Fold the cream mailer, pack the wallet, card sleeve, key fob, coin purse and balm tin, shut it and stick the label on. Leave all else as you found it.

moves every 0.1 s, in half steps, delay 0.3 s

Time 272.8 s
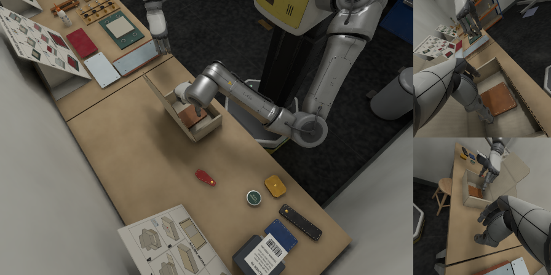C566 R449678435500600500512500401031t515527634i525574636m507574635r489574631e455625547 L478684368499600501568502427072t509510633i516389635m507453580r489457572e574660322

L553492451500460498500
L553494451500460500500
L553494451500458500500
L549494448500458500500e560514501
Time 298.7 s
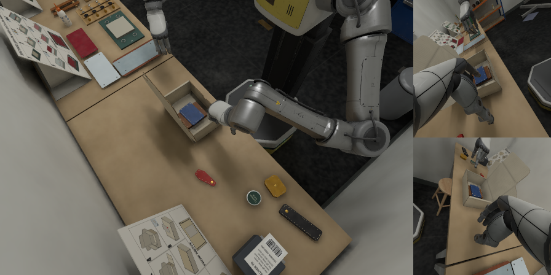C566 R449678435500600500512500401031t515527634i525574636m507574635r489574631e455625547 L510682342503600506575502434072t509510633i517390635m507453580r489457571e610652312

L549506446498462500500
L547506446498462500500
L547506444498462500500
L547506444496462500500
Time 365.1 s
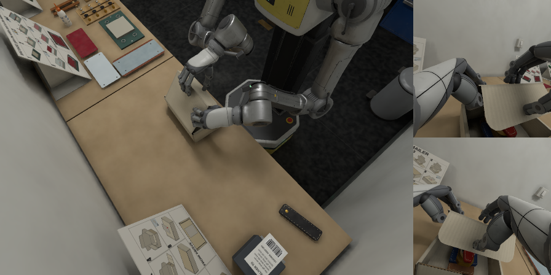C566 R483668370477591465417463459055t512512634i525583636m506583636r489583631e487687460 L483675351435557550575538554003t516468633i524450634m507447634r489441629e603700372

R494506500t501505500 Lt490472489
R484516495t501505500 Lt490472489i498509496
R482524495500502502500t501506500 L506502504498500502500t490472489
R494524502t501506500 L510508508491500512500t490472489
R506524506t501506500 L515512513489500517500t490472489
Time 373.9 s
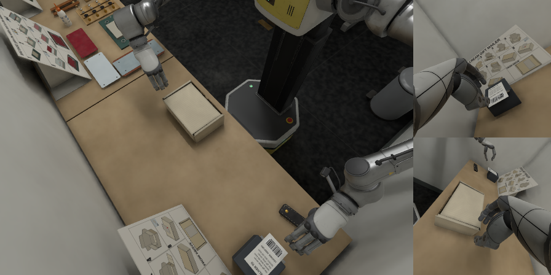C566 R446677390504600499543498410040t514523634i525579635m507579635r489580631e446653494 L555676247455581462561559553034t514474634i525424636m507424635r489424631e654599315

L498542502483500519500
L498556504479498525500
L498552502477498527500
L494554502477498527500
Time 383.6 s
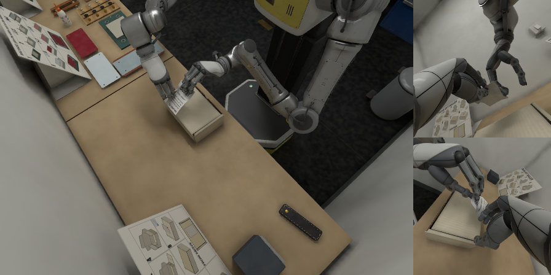C566 R454677380504600500543498410040t514523634i525579635m507579635r489580631e447654484 L474671374430547446537588529000t518454633i525444634m506443635r489449629e585688350

R555530439 L527536517t492476489
R553536443 L525536515t492476488i497517492m500507496
R536540462498502502500 L515538511t492475488
R517538483m499503501 L508540508t492473487i495513493m500506497
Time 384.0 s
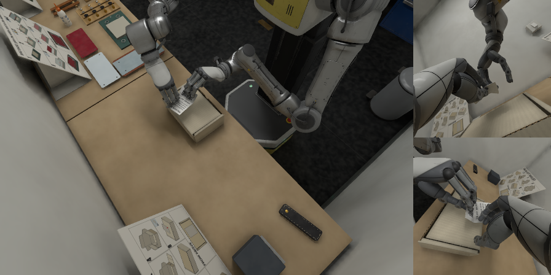C566 R459680374505600500543498410039t514523634i525579635m507577635r489580631e448655480 L476679375430547446537588529000t518454633i525443635m506445634r489449629e588690351

R508532496 L504526506t504468485i493509495m500507496
R504520500i501504501m499500500 L502510504t504469485i493510495
R502514500i501505501m500499500e510514499 Lt503470486i495514493m499508496
R502512500500500500500i500505501 Lt503472486i496517492
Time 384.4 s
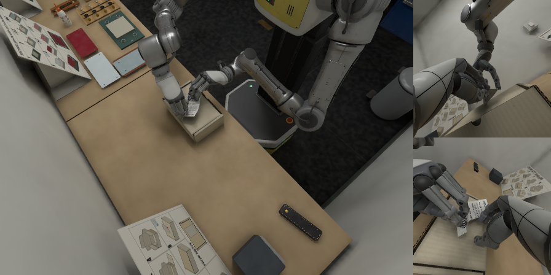C566 R466688367504600500543499410039t514523634i524576635m506580635r489580631e452660473 L478687377430547446537588529000t517456634i528446634m506444634r489450629e593692354

R502508500 Lt503472487
Ri500505501 Lt502472487
Lt502472486
Ri500506500m501501500 Lt502472486i496516492r500501500
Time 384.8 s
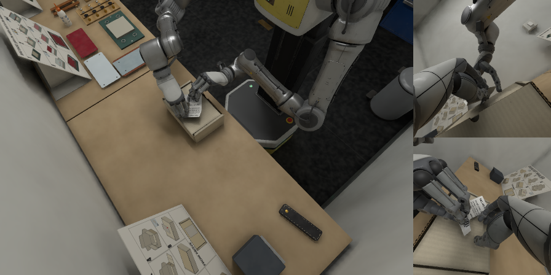C566 R466691367504600499543498410039t514523634i525577635m506578635r489580631e454663473 L478687377430547446537588529000t518455633i525443635m506445634r489449629e593692354

R500504502i500507500 Lt502472486
R494500510m500502500 Lt502472486m500507497
R485494523i500507501 Lt502472486i497517492
R468486544 Lt501472487
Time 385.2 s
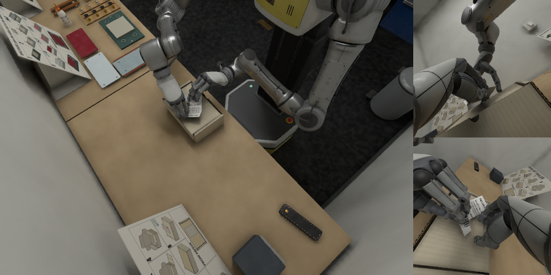C566 R466691367504600499543498410039t514523634i525578635m507579635r489580631e454663473 L478687377430547446537588529000t518455634i524443634m506445634r489450630e593692354

R451476564i500499500 L500496502t501473487i500519491r500501500
R444468571i500496500m500499500 L500482500t500473487i502520490
R446464569i500496500 L498468498t500473487i501519490m499508496
R457466556i500497500 L498460498t499473487i498516492e481490487
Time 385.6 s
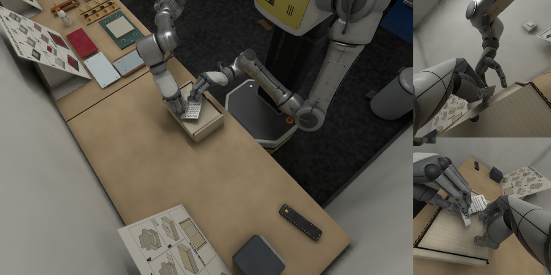C566 R459689375504600500543498410043t514523634i525584636m506580635r489580631e451661481 L478687377430547447537588529000t518454633i520443634m506445634r489450630e593692354

R468472540 L498458496t499473487i497513494
R483484521 L498458496t499473487i498515493
L500464498t498474487i499517492
L500476500t498474487
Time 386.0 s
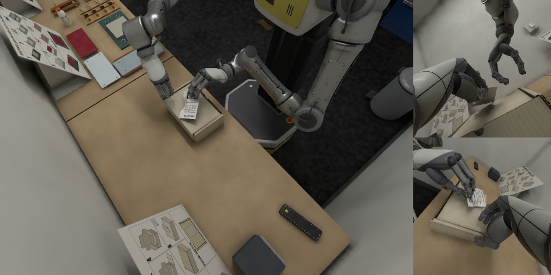C566 R451683385504600499543498410040t514523634i525580636m506579635r489580631e448657490 L478681377430547447537588529000t518454633i522444634m506444635r489451630e591691353

Lt498473487i499518491
Lt497474487i499517492
Lt497474487i498514493m500509495
L504496498t497474488i496510496
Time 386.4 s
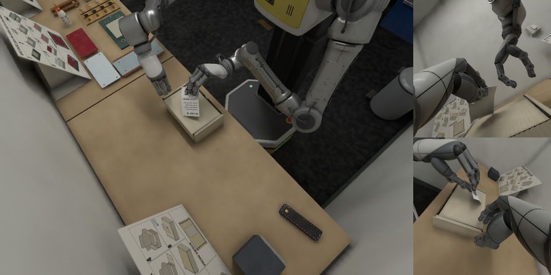C566 R449682387504600500543498410040t514523634i525579636m506579635r489580631e447655492 L477675377430547447537588529000t518454633i523443634m506444635r489451630e588690351

L502482496504508502500t497473487i496509496
L500470494508516506500t496474487i497511495
L500476492510524508500t496474488i497514494
L500488492512528509500t496474488m500510495
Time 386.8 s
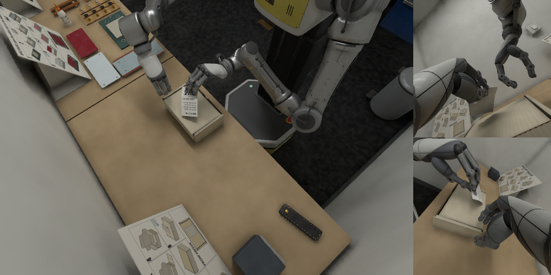C566 R449682387504600500543498410040t514523634i525579636m506579635r489580631e447655492 L477674376429547448537588529000t518454633i525443635m506444635r489451630e589689350

L502496492513530511500t496474488i496513494
L502498492513530511500t495474488
L502498492513530511500t495474488i497514493m498511494
L500498492512530509500t495475488i498515493
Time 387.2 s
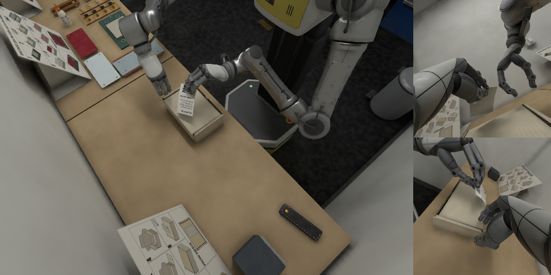C566 R449682387504600500543498410040t514523634i525579636m506579635r489580631e447655492 L476671376418546466537588529000t518454633i525443635m507444635r489451630e593683340

L500498492512532509500t495475488m499510495
L498496492513532511500t494474487i497512494m501509495
L498498492513530511500t494474488i496509496
L498500494511528511500t494474488
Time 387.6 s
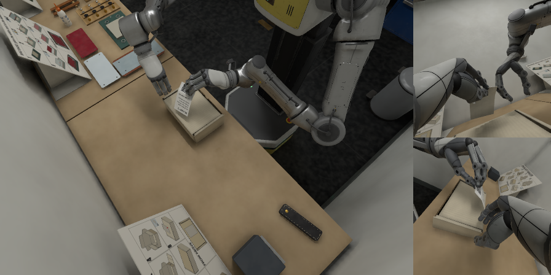C566 R449682387504600500543498410040t514523634i525579636m506579635r489580631e447655492 L476671375410542489538588528000t518455633i527444634m504444635r489451630e599676330

L500500496508518506500t494475488i496511495m500510494
Lt493475488i496513494
Lt493475488
Lt493476488i497514493m499511494
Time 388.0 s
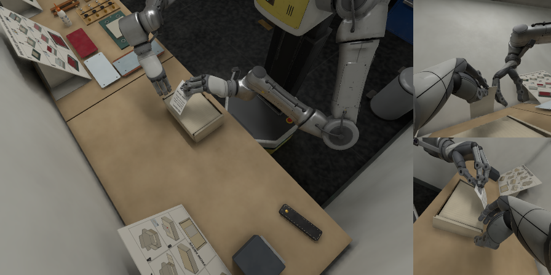C566 R449682387504600500543498410040t514523634i525579636m506579635r489580631e447655492 L475670374407536508537588528000t518454633i526443635m506444635r489451630e603673327

Lt493476488
Lt492476488i496513494
L502510502t492475489i496511496m499510495
L502530504t492475489i496512495
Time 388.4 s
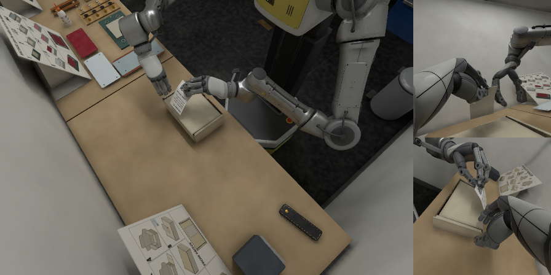C566 R449682387504600500543498410040t514523634i525579636m506579635r489580631e447655492 L475670374407536509537588529000t518455633i527444634m506444634r489451630e604672326

L506542506t492476488i497515493m500509495
L513540511t491476489m501508496
L519532515t491476489
L521532515t491475488i497514494m500509495
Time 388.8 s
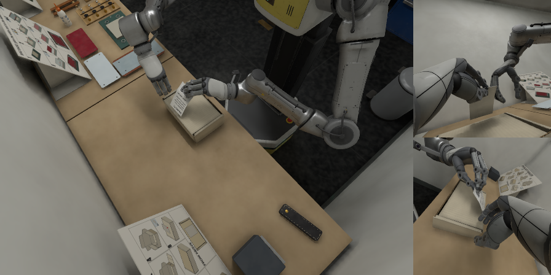C566 R449682387504600500543498410040t514523634i525579636m506579635r489580631e447655492 L475676375407536509537588529000t518455633i525443635m505445634r489451630e606675329

L519534513t491475488i497513494
L515536511t491475488m499510494
L512528509t492475488i497512494
L506514504t492475488
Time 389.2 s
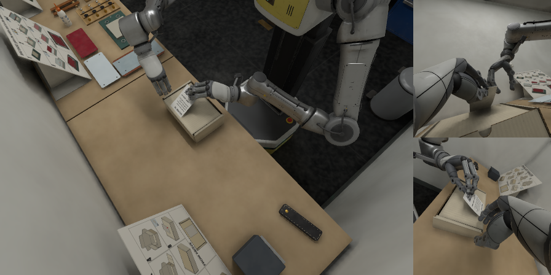C566 R449682387504600500543498410040t514523634i525579636m506579635r489580631e447655492 L478682377407536509537588529000t518455633i526444635m507444634r489451630e609678333

Lt492475488m500509495
Lt492475488i496512495
Lt492475489
R510496491 L504498502t492476489m499510495
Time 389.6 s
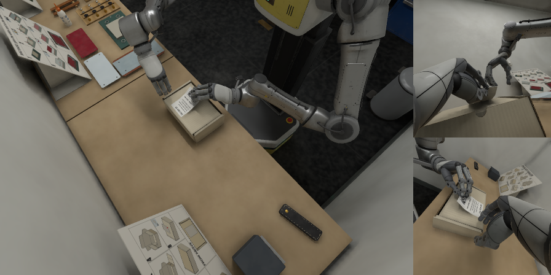C566 R449682387504600500543498410040t514523634i525579636m506579635r489580631e447655492 L480687378407536509537588529000t518455633i527443634m506444634r489451630e612681336

R527494471 L510498502t492476489i497514494
R540494454 L510498502t492476489
R545496448 Lt492475488i496513494
R543498448 Lt492475488i496510495
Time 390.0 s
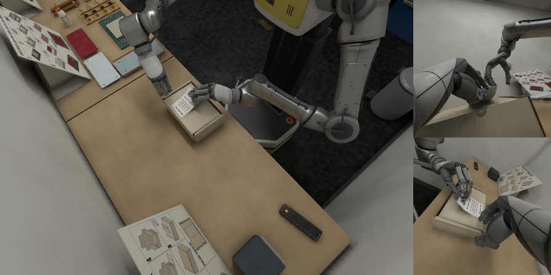C566 R450682386504600500543498410040t514523634i525579636m506579635r489580631e447655491 L480687379407536509537588529000t518455633i525443635m506444634r489451630e612681336

R543500450 L502498502t492475488i496512494
R542508452 Lt492476489i497514494
R540516456 Lt492476489
R532526468 Lt492476489
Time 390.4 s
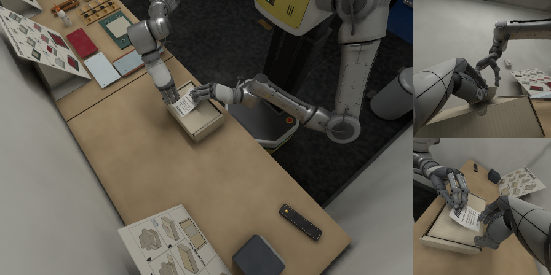C566 R459681375504600500543498410040t514523634i525579636m506579635r489580631e448657481 L481687378407536509537588529000t518454633i525443635m506444635r489451630e613681336

R519528483 Lt492475488i496512494
R510528497 Lt492475488
R504522502 Lt492475489i497513494
R502518502 Lt492476489i497515493
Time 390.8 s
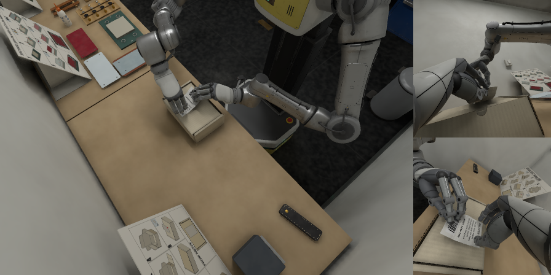C566 R466686367504600500543499410040t514523634i525579636m506579635r489580631e452660472 L481687379407536509537588529000t518455633i525443635m506444635r489451630e613681337

R500514502 Lt492476489
R500512502 Lt492476488
Lt492476488i498516492
Lt492476489i499517492
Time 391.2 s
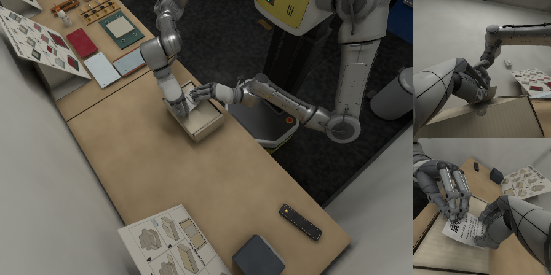C566 R466690367504600500543498410040t514523634i525579636m506579635r489580631e453662473 L481687379407536509537588529000t518455633i524443635m505444635r489451630e613681336

Rt500499501 Lt492476489
Lt492475489i497512495
Lt493473487i495502499m500510494
Lt493473487i495503498
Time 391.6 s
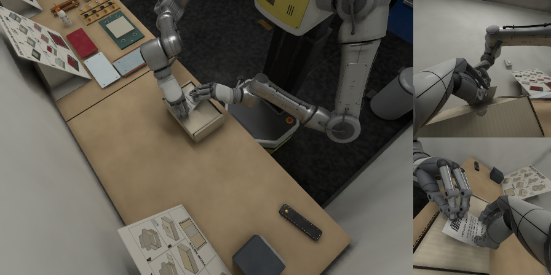C566 R466691367504600500543498410040t514523634i525579636m506579635r489580631e453662473 L481687379407536509537588529000t517456634i530446634m505445634r488450630e613681337

L500498502t493474488i496510496
Lt493476489i496514494
Rt500498500 Lt493476489
Lt493476489i496513494
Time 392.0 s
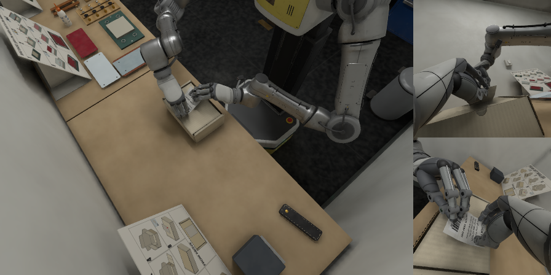C566 R466691367504600500543499410040t514523634i525579636m507579635r489580631e453662473 L481687379407536509537588529000t518454633i526442635m506444634r489451630e613681337

Lt493476489
Lt496482493i497510496m500507496
Lt498494498i499503499m500503499
Lt500501500i501500500m500499500
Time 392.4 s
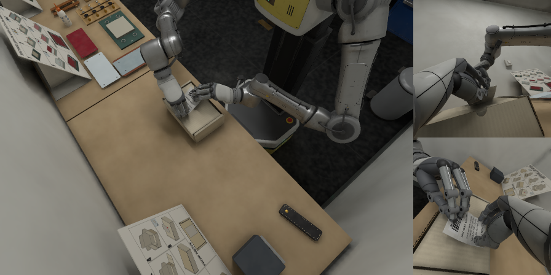C566 R466691367504600500543499410040t514523634i525579636m507579635r489580631e453662473 L481687379407536509537588529000t518455633i526443635m506445634r489451630e613681337

Li501499500r500499500
Lm500499500r500498500
Lt500501500i500498500m500499500r500498500
Rm500501501 Lt500503500i500497500m500497500r500496500
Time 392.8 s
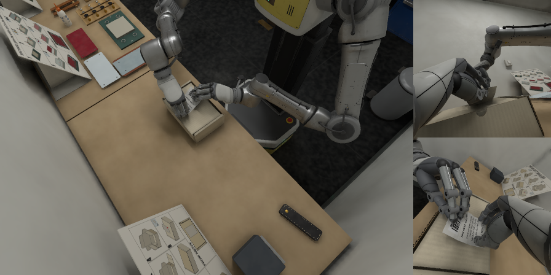C566 R466691367504600500543498410040t514523634i525579636m506579635r489580631e453662473 L481687379407536509537588529000t517457633i527442635m506443635r489451630e613681337

Lt499508500i499494500m500492500r500491501
Lt499509500i499494500r500491500
Rt500498501 Lt499508501m500495501r500490501
Lt499506501i499498501r500492501
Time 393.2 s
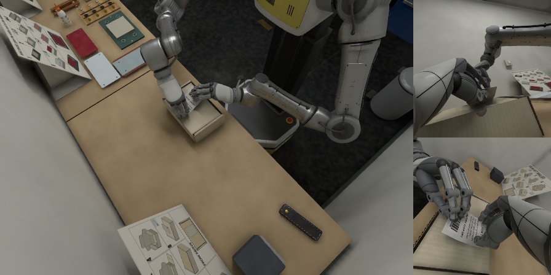C566 R466691367504600500543498410040t514523634i525579636m506579635r489580631e453662473 L481687379407536509537588529005t517460633i527438635m506439635r488445630e613681337

hold
Rm500501500 L502500502i499500500
L512498507
L525496511t500499500
